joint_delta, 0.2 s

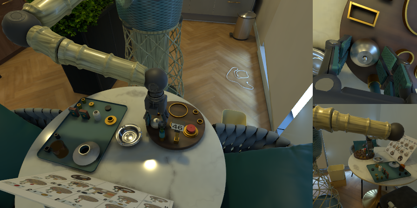R joints 78 42 78 107 75 74 -84, 678 -134 797, 0 -1 -100, 47 88 -1, 62. Torso joints 716. Camera 1169 -229 1431, -68 13 -72, 22 98 -3

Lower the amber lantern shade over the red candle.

R509507512510510516499500
